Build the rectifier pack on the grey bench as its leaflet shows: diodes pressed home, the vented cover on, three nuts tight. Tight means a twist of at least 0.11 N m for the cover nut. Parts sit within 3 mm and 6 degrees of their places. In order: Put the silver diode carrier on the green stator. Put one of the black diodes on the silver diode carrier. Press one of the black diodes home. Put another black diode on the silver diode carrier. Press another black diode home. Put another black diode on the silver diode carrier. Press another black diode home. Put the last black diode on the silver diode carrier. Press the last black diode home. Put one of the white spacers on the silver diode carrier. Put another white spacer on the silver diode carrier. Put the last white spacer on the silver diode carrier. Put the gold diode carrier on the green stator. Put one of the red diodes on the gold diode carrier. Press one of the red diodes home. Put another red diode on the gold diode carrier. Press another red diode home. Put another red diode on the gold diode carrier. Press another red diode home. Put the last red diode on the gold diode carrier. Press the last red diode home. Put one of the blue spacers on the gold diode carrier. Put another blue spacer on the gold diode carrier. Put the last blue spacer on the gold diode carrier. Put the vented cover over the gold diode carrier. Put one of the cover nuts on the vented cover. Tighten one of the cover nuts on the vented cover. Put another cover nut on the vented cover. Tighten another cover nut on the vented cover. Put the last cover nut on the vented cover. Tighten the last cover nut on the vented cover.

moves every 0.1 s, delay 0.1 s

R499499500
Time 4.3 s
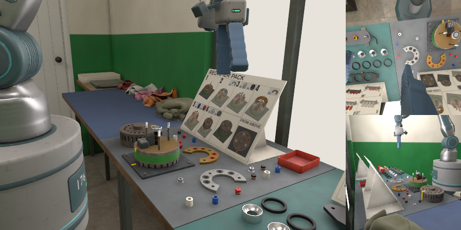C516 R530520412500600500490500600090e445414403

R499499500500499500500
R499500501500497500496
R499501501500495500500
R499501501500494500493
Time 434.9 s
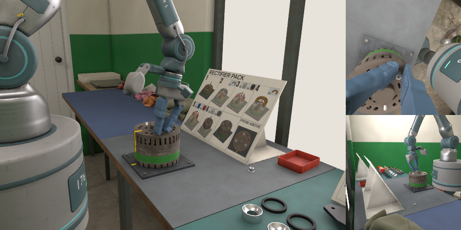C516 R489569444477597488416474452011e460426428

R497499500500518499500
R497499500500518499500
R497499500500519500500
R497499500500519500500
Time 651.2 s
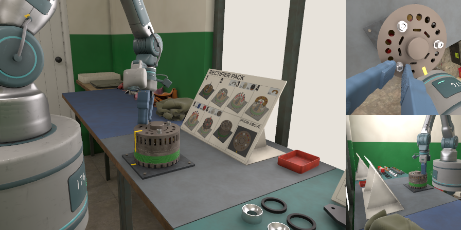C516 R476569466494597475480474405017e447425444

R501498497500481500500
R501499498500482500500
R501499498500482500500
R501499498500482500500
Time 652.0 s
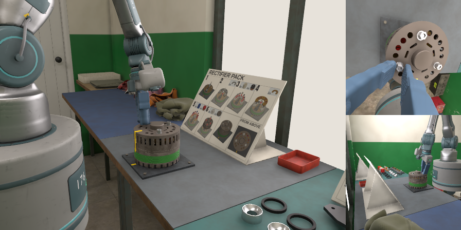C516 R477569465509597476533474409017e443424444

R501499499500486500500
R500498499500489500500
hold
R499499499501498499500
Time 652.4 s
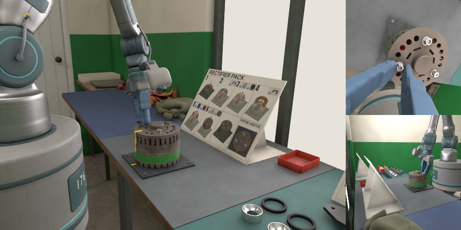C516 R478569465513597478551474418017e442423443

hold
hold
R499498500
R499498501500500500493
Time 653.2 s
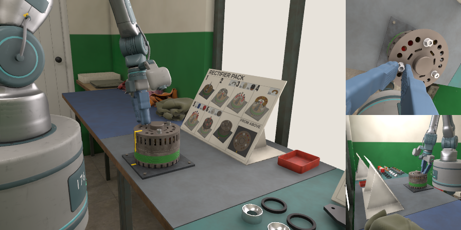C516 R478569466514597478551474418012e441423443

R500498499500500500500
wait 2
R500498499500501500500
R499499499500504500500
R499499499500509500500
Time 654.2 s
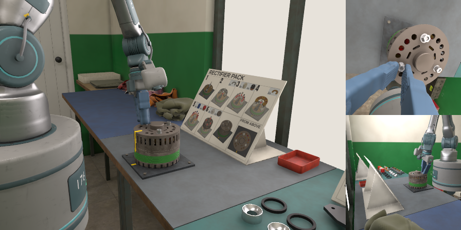C516 R477569466509597476535474410011e443424444

R498499500500519500500
R498499500500519500500
R498499500500519500506
R498499500500519500500
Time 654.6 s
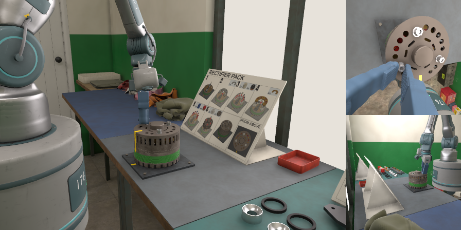C516 R477569466502596474509474404011e445425445

R498499500501519499500
R498499500501519499500
R498499500500519500500
R498499500500518500500
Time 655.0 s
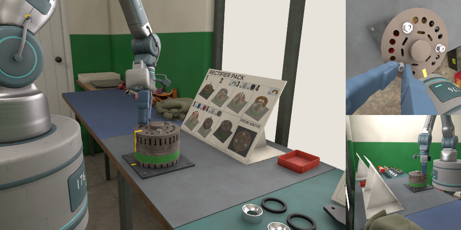C516 R476569467496597475482474405011e446426444

R498499500500518500500
R498499500500519500500
R498499500500519500500
R498499500500519500500
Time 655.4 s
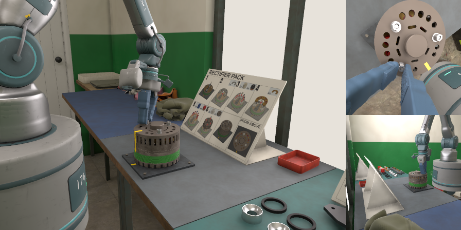C516 R476569468488597477457474414011e449426444

R498499500500519500500
R498499500500519499500
R498499500500518499500
R498499500500518500500
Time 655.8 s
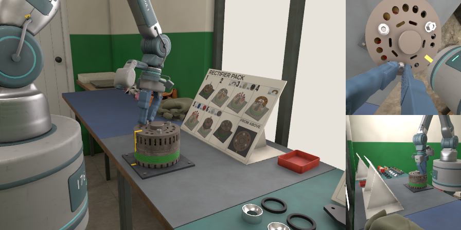C516 R475569468483597481434474429011e450427443

R499499500500519500500
R499499500500519500500
R499499500500519500500
R499499500500519500500
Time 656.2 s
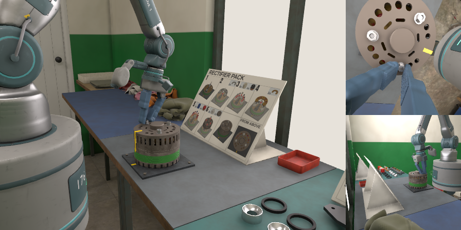C516 R476569469478597486417474450011e452427441

R499499500500518500500
R499499500500518500500
R499499500500519500500
R499499500500518500500
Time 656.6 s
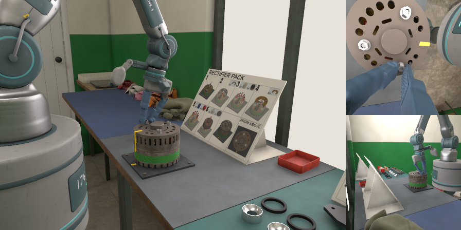C516 R476569470475597493407474474011e453426440

R499499500500515500500
R499499499500511500500
R498499499500506500500
hold
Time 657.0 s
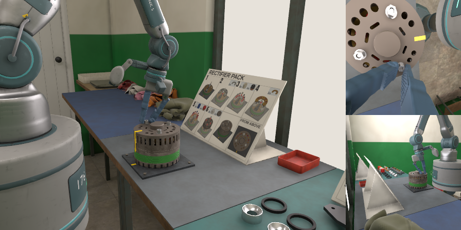C516 R476569471474597499404474496011e454426438

R498499498
hold
R498499498500500500514
R498499498500500500505
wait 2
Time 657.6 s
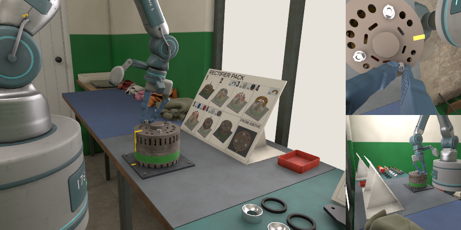C516 R476569471474597499403474498014e454426438

hold
hold
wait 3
R498499499
hold
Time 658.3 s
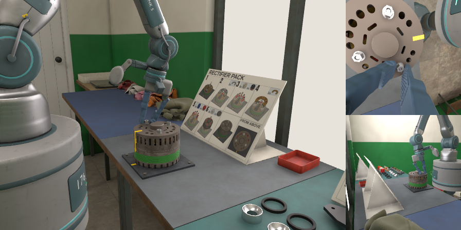C516 R476569470474597499403474498016e454426438

R498498499500496500500
R499498498500491500500
R499499498500486500500
R498499497500483499500
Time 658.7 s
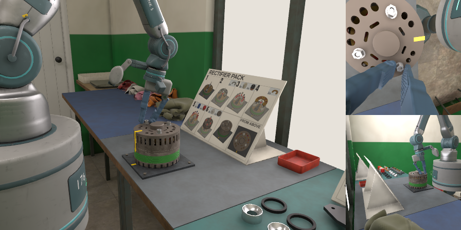C516 R476569470474597497404474489016e454426438

R498499497500482499500
R499498497500481500500
R499499497500481500500
R499499497500482500500
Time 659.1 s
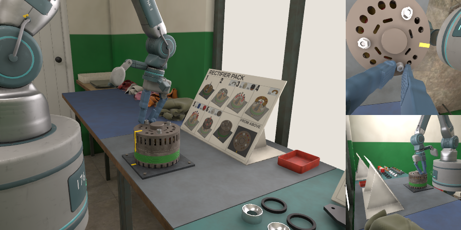C516 R475569469476597490411474463016e453426440

R498499497500482500500
R499498497500482500500
R499498497500482500500
R500499497500481500500
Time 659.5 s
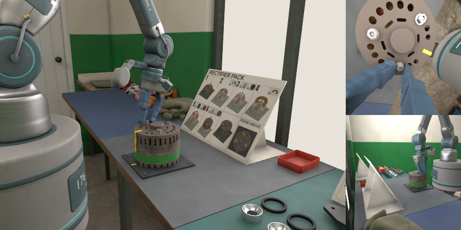C516 R475569469480597484424474441016e452427442

R500499497500481499500
R500499497500482499500
R500498497500482500500
R500499497499482500500
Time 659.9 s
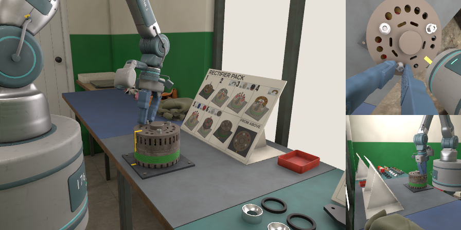C516 R475569468485597479443474422016e450426443

R500499497499482500500
R500499497500482500500
R500499497500481499500
R500499497500481499500
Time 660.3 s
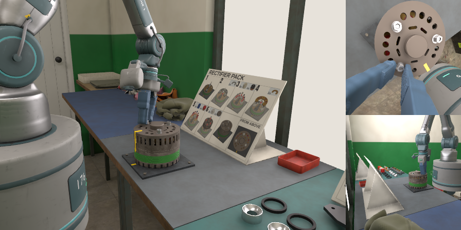C516 R476569467491597475466474410016e448426444

R501499498500482500500
R501499497500482500500
R501499497500482500500
R501498498500482500500
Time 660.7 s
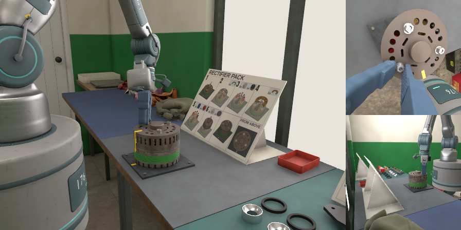C516 R476569466498596474493474404016e446425445

R501498498500482500500
R501499498500481499500
R501499498500481499500
R501499499500482500500
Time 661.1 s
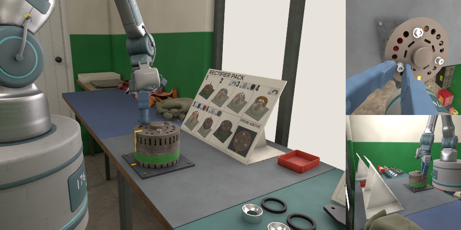C516 R477569466506596474520474406016e444425444

R501499498500482500500
R501499498501482500500
R501499499501485500500
R501499499500489500500
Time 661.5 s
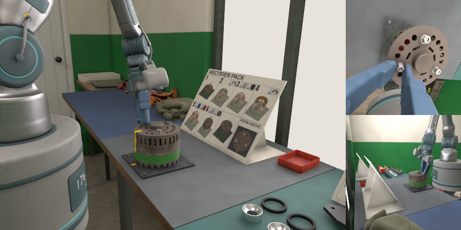C516 R478569466512597477544474414016e442423444

R500499499500494499500
hold
hold
hold
